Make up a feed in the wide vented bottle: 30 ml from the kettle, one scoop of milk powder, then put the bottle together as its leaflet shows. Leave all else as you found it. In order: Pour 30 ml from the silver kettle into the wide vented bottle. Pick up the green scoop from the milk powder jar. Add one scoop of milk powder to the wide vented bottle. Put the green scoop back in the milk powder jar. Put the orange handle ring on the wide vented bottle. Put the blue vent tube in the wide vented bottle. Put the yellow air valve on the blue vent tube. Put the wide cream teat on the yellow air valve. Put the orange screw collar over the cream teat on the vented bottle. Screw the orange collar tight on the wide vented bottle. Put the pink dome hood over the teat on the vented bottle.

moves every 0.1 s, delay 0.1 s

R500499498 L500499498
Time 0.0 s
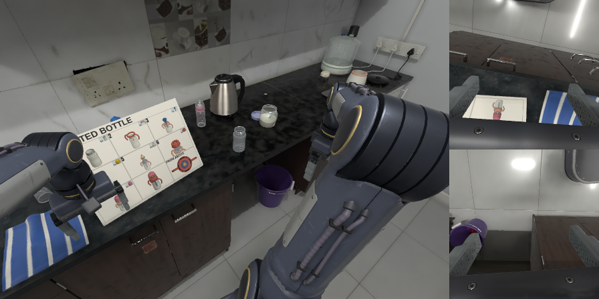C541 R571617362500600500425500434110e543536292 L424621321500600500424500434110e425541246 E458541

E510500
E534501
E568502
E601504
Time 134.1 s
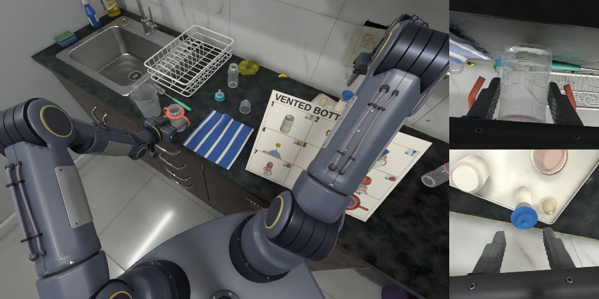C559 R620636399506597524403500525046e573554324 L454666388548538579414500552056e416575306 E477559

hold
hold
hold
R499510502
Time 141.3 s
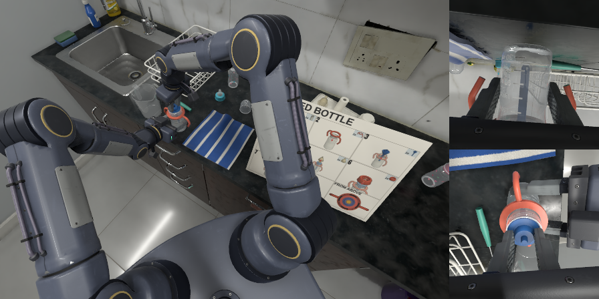C559 R454648386480597514441500419024e516553331 L455666388548537579414500552056e417575306 E477559

hold
hold
R501502499
R501500499500500499515
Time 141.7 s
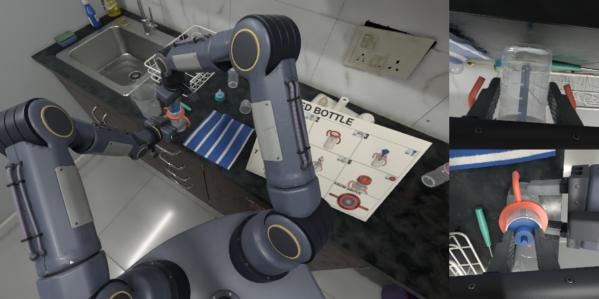C559 R453648386480597514441500419024e516553331 L455666388548537579414500552056e417575306 E477559

R501500499500500500512
hold
hold
hold
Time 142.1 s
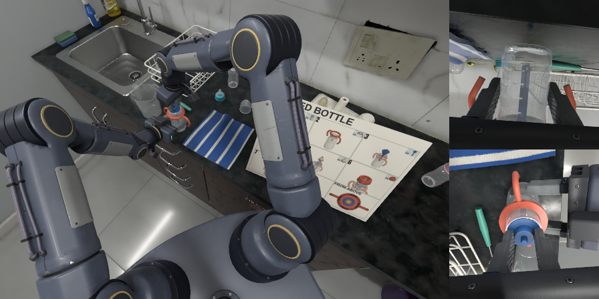C559 R454648386480597514441500419035e516553331 L455666388548537579414500552056e417575306 E477559

hold
hold
hold
hold
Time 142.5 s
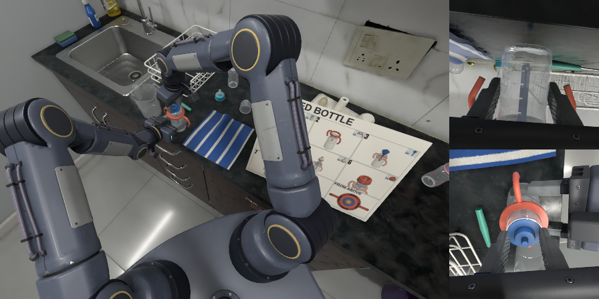C559 R454648386480597514441500419036e516553331 L455666388548537579414500552056e417575306 E477559

R501499499
hold
hold
hold
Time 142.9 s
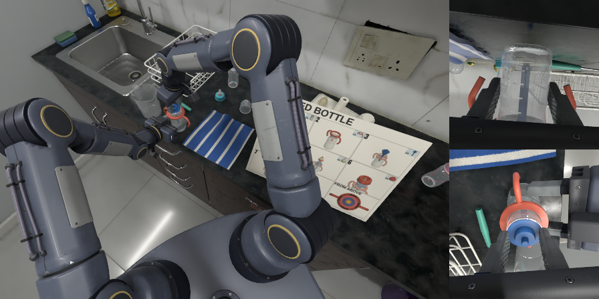C559 R454648386480597514441500419036e516553331 L455666388548537579414500552056e417575306 E477559

hold
hold
hold
hold
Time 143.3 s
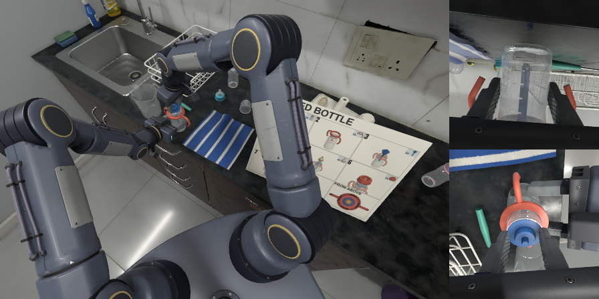C559 R454648386480597514441500419036e516553331 L455666388548537579414500552056e417575306 E477559

hold
hold
hold
hold
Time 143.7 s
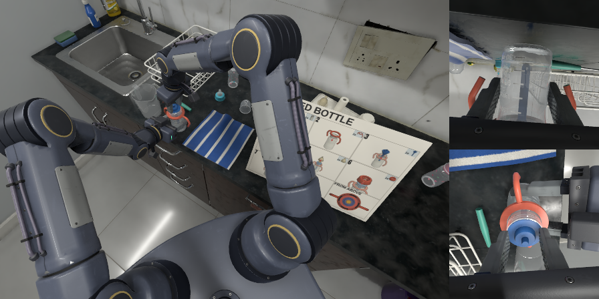C559 R454648386480597514441500419036e516553331 L455666388548537579414500552056e417575306 E477559

R501485498
R501470498
R502459500
R507458502500500499493
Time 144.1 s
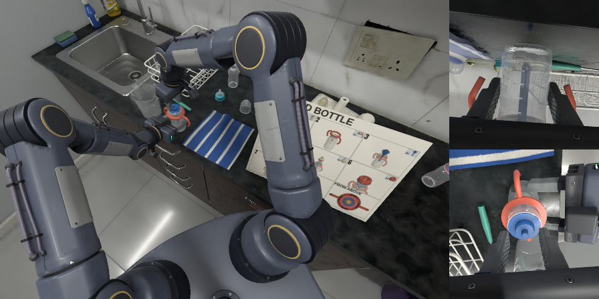C559 R454640385480597514441500419036e519549328 L455666388548537579414500552056e417575306 E477559

R525466507
R545477513500499500500
R561487518
R565492519
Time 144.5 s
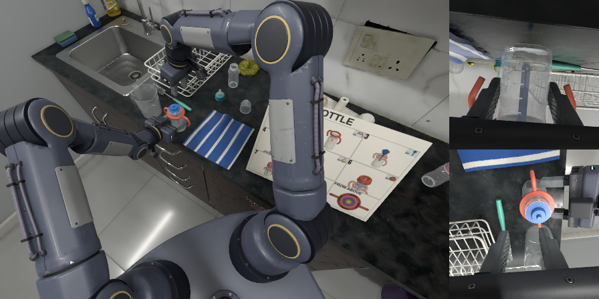C559 R464628389481597514441500419030e527545326 L455666388548537579414500552056e417575306 E477559

R567494519
R568494520500499500500
R567494518
R568493517
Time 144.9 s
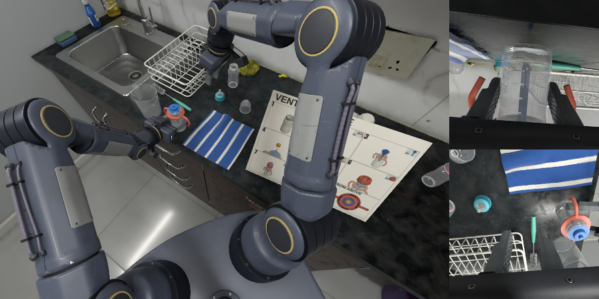C559 R496625398480597514443500418029e545544324 L455666388548537579414500552056e416575306 E477559

R567494513500499499500
R567495509
R567497502500499500500
R566498496
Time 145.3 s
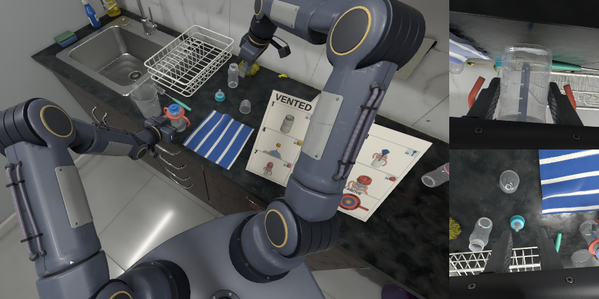C559 R525623403480597514444500417029e556544321 L455666388548537579414500552056e416575306 E477559

R565500490
R564501486500499499500
R563502481
R564503477
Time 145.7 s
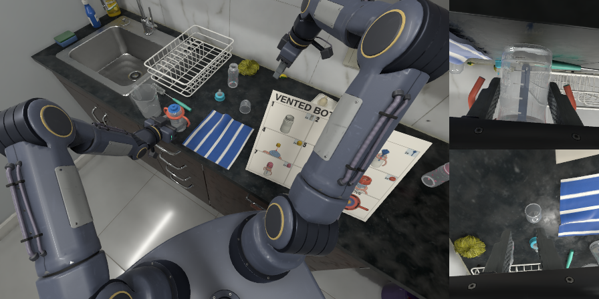C559 R549623400480597513444500417029e562543317 L455666388548537579414500552056e416575306 E477559

R565504474500499500500
R565504474
R564504474
R564504474
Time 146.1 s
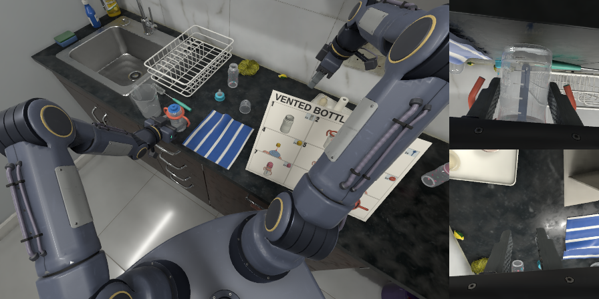C559 R580626388480597513446500416029e571543309 L454666388548537579414500552056e416575306 E477559

R562507473500499500500
R557511476
R545519480
R532528483500500499500
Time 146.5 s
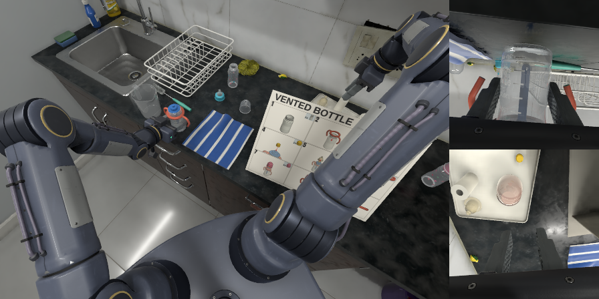C559 R606630378479597513446500416029e577546309 L454666388548537579414500552056e416575306 E477559

R519537487
R510543490
R506547492
R505548492
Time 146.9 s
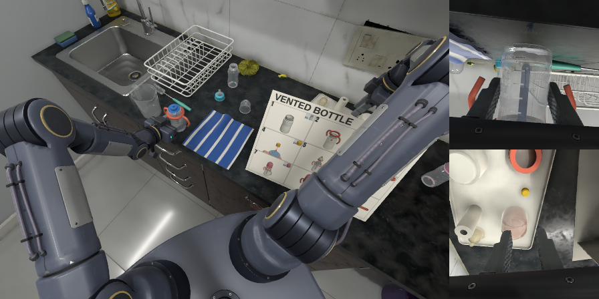C559 R613644374479597513447500415029e581550312 L454666388548537579414500552056e416575306 E477559

R503539493
R501526496
R500513497
R500504498
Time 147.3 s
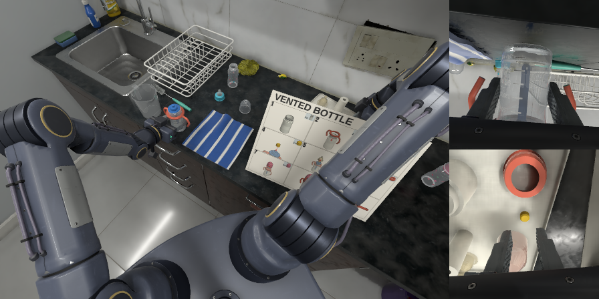C559 R615662371479597513447500416029e586558316 L454666388548537579414500552056e416575306 E477559

hold
hold
R497509501
R494520502
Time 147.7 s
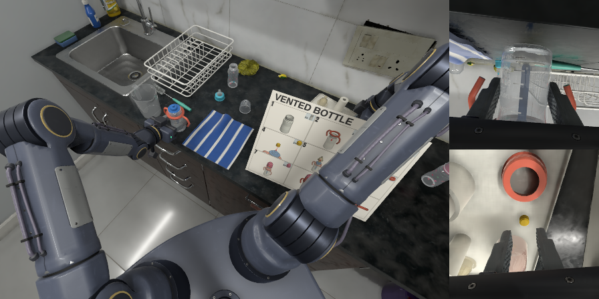C559 R615662371480597513446500416029e586558316 L454666388548537579414500552056e416575306 E477559

R492526503
R493525503
R494518502
R497510500500500500492
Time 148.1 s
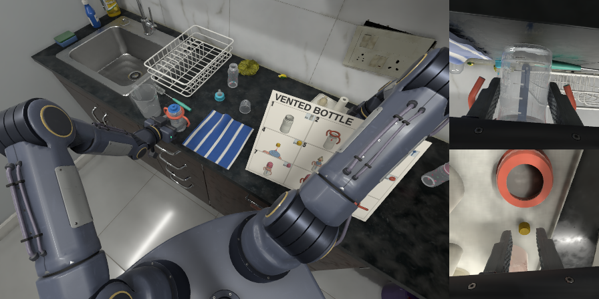C559 R612673373480597513447500415029e588563320 L454666388548537579414500552056e416575306 E477559

R498504499
hold
hold
hold
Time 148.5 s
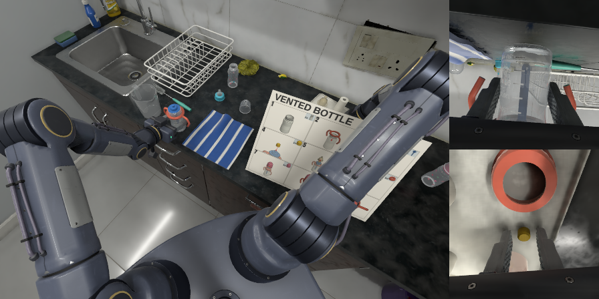C559 R611675373480597513447500415029e588564320 L454666388548537579414500552056e416575306 E477559

R500499499500500500492
hold
R500499499500500500493
hold
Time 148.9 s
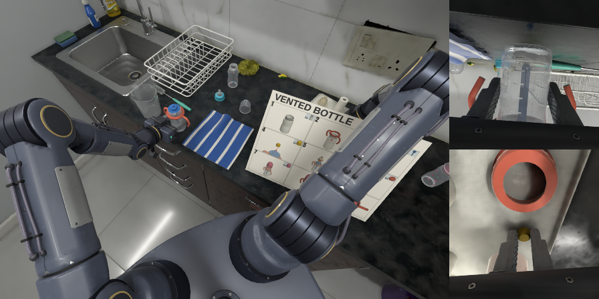C559 R611675373479597513447500415015e588564320 L454666388548537579414500552056e416575306 E477559

hold
R499497499
R499487498
R499474499
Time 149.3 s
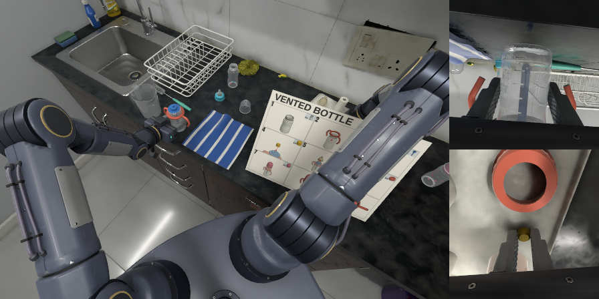C559 R611674373479597513447500415015e588563320 L454666388548537579414500552056e416575306 E477559

R495458503
R490446508
R486440512
R484440513
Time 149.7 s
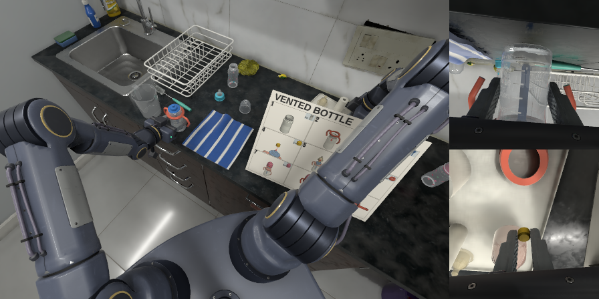C559 R609656376480597513446500416015e582553315 L454666388548537579414500552056e416575306 E477559

R480443514
R475450514
R464460516
R454472518
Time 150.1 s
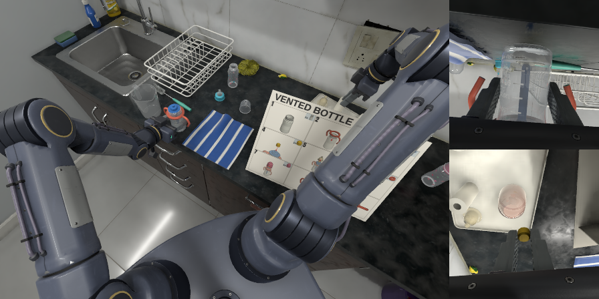C559 R601635381480597513446500416015e576547312 L454666388548537579414500552056e416575306 E477559

R444483520
R438491521
R434494522
R436494521501499500500
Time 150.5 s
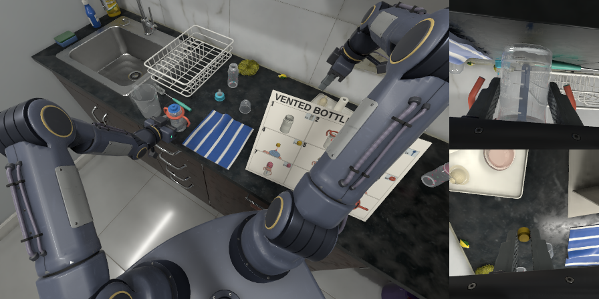C559 R575627392480597512447500415015e568543313 L455666388548537579414500552056e416575306 E477559

R434494521
R433495519
R433496515
R434498509
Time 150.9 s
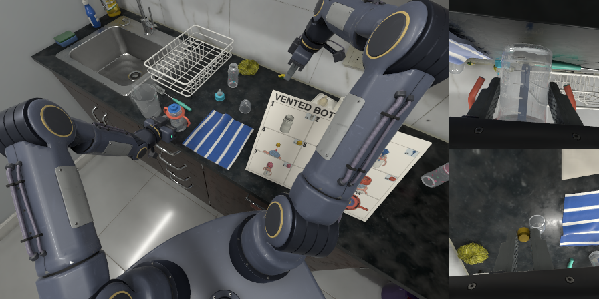C559 R548625401480597513447500415015e560544319 L455666388548537579414500552056e416575306 E477559

R435500504
R435501499
R433503494
R434506489
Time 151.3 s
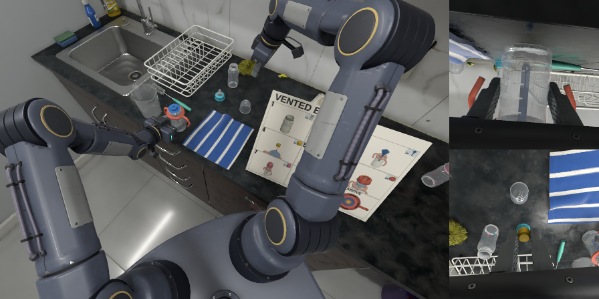C559 R519625403480597513447500415015e551544323 L455666388548537579414500552056e416575306 E477559

R434509485
R434511481500499500500
R434511479
R434511478
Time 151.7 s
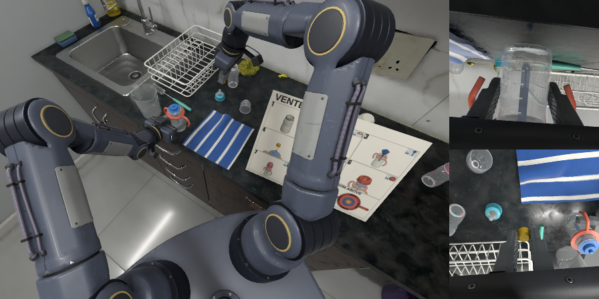C559 R491630397480597513448500415015e539545326 L455666388548537579414500552056e416575306 E477559

R433511479
R437511481
R440513481
R450514483
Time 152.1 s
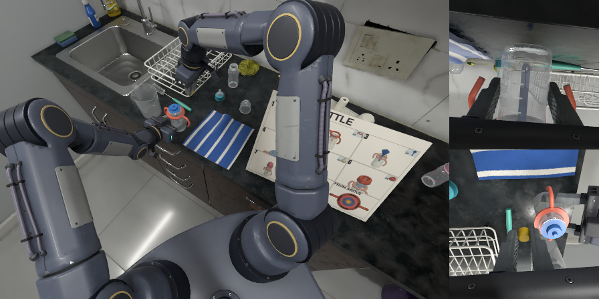C559 R463635388480597512448500415015e523548328 L455666388548537579414500552056e417575306 E477559

R471514489
R491512495
R501507498
hold
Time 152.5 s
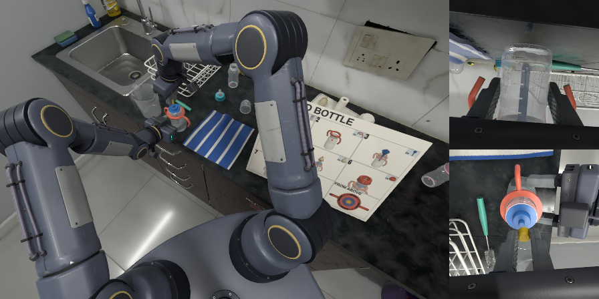C559 R453641385480597513448500415015e517551329 L455666388548537579414500552056e417575306 E477559

hold
R500499500
hold
R500501500
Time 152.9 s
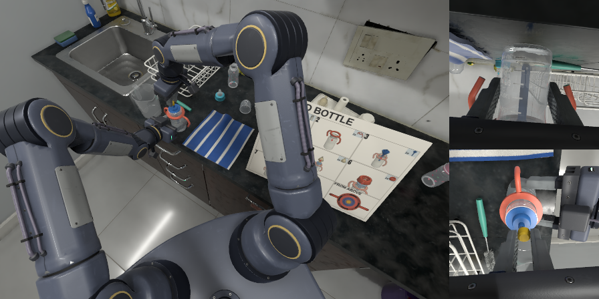C559 R453641385480597513448500415015e517551329 L455666388548537579414500552056e417575306 E477559

R501502500
R501503500
R501503499
R500502499
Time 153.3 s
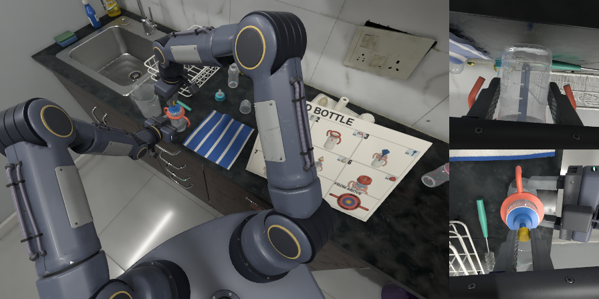C559 R453642385480597513448500415015e517551330 L455666388548537579414500552056e417575306 E477559

hold
hold
hold
R501500499
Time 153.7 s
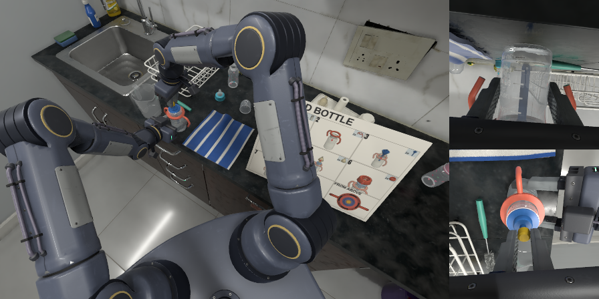C559 R453643385480597513448500415015e517551330 L455666388548537579414500552056e417575306 E477559

R501501500
R501503500
R500505499
R501506499
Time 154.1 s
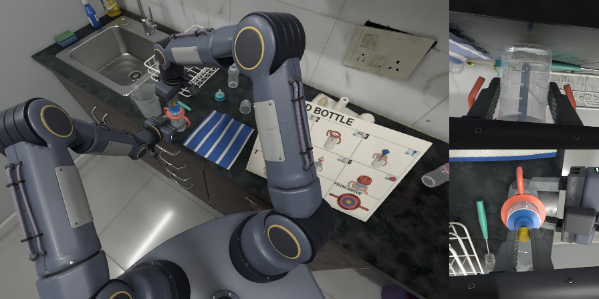C559 R453644386480597513448500415015e517552330 L455666388548537579414500552056e417575306 E477559

R501507499
R501507499
R501507499
hold
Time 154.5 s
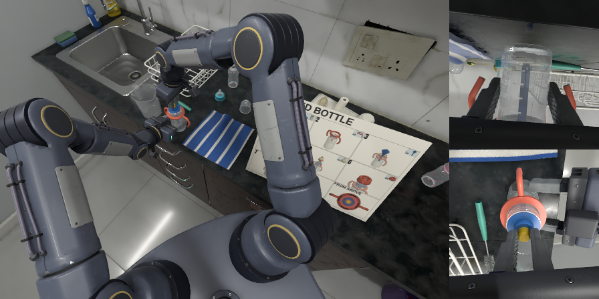C559 R453645386479597513448500415015e517552331 L455666388548537579414500552056e417575306 E477559

hold
R501502499
R501501499500500500514
R500501499500500500511
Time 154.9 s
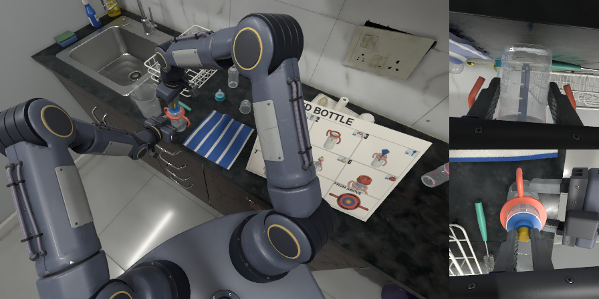C559 R453645386479597513448500415015e517552331 L455666388548537579414500552056e417575306 E477559

hold
hold
R501499499
hold
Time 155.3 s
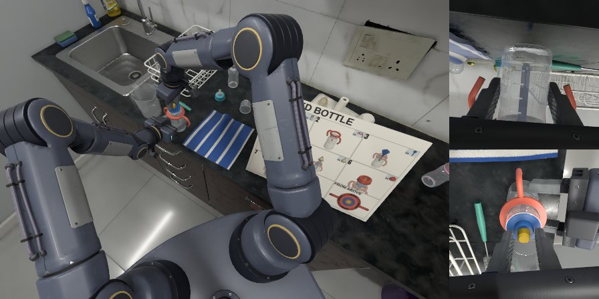C559 R453646386479597513448500415026e517553331 L455666388548537579414500552056e417575306 E477559

hold
hold
hold
hold
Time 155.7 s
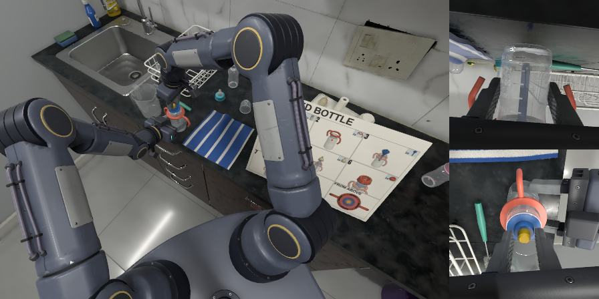C559 R453646386479597513448500415026e517552331 L455666388548537579414500552056e417575306 E477559

hold
hold
hold
hold
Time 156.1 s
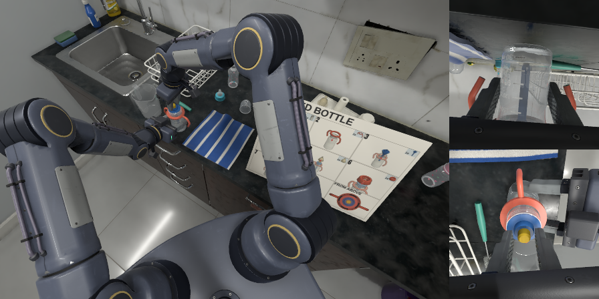C559 R453646386479597513448500415026e517552331 L455666388548537579414500552056e417575306 E477559

hold
hold
hold
hold
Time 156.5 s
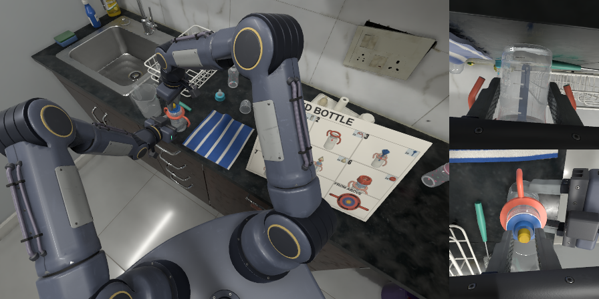C559 R453646386479597513448500415026e517552331 L455666388548537579414500552056e417575306 E477559

hold
hold
hold
hold
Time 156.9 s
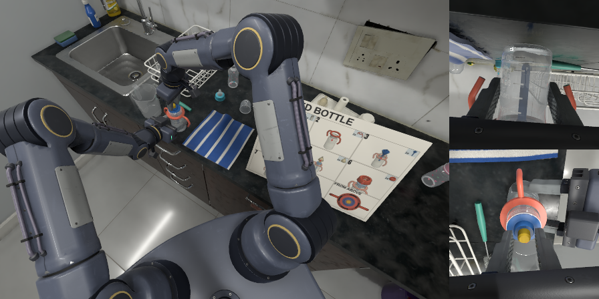C559 R453646386479597513448500415026e517552331 L455666388548537579414500552056e417575306 E477559

hold
R500487499
R501474499500500500521
R503463500
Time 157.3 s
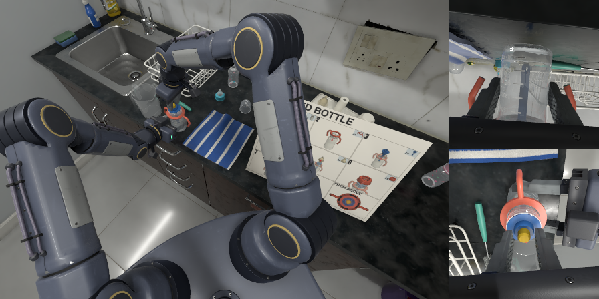C559 R453642386479597513448500415026e518551329 L455666388548537579414500552056e417575306 E477559

R509461502500502500500
R528469508500509500500
R549481515500517500500
R562489519500521500500
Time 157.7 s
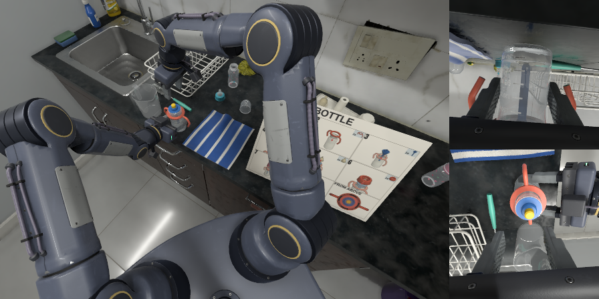C559 R462629388481597515441500420047e526545325 L455666388548537579414500552056e417575306 E477559

R566492520500522500500
R567494520500522500500
R568494520500523499500
R568493519500523499500
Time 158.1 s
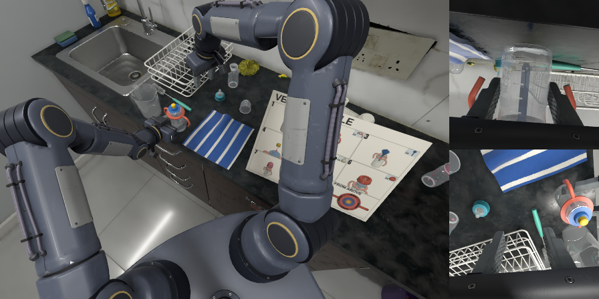C559 R490626397486597520418500443047e537541321 L455666388548537579414500552056e416575306 E477559

R565494517500521500500
R567494516500522500500
R568495515500522500500
R567497514500522500500
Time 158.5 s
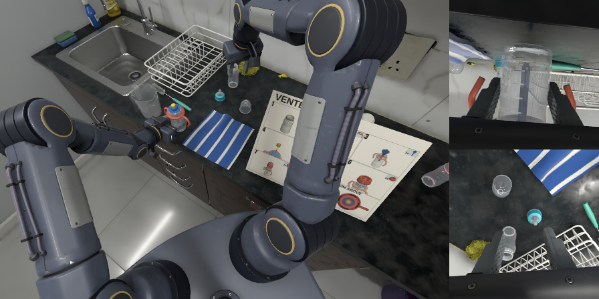C559 R515623403492597523405500469047e542540319 L455666388548537579414500552056e416575306 E477559

R569499513500524499500
R566501511500524499500
R567502509500525500500
R569503507500526500500
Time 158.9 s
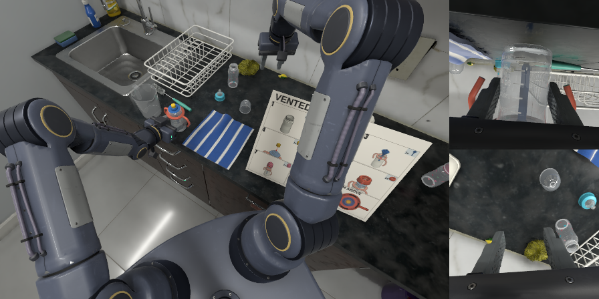C559 R547623410502597524400500508047e549543321 L455666388548537579414500552056e416575306 E477559

R568504506500526499500
R568504506500525499500
R567505505501525500500
R565509504501526500500
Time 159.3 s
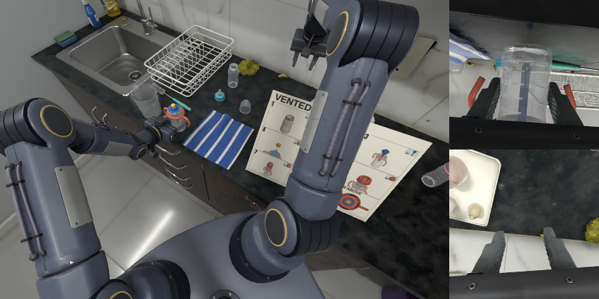C559 R577625413511597521410500544047e554548327 L455666388548537579414500552056e416575306 E477559

R560514503500524499500
R546522501500516499500
R532530500501509499500
R519538499
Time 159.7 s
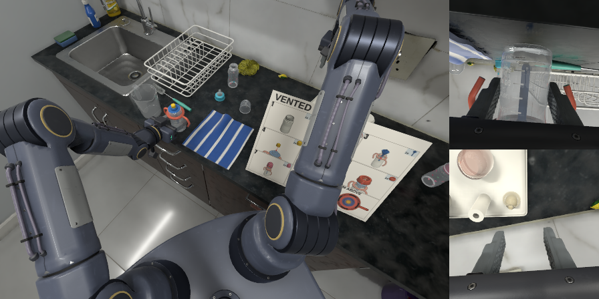C559 R600634414517597517427500569047e559558335 L455666388548537579414500552056e416575306 E477559

R512543499
R509546499500500500500
R508546498
R505535498
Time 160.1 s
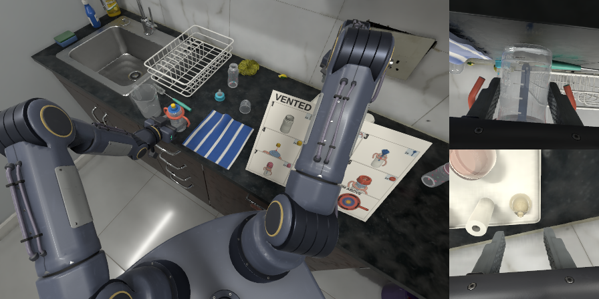C559 R605653414517597517429500570047e563567340 L455666388548537579414500552056e416575306 E477559

R502521498
R501510498
hold
hold
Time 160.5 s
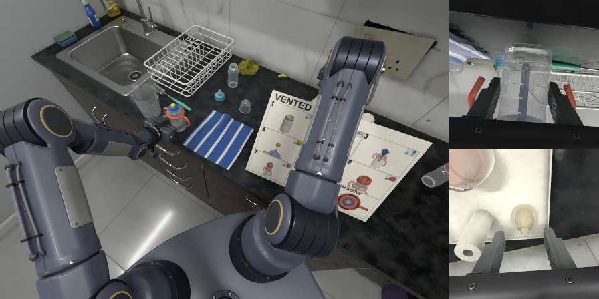C559 R607662414517597517429500570047e564569341 L454666388548537579414500552056e416575306 E477559

hold
hold
hold
R499498498
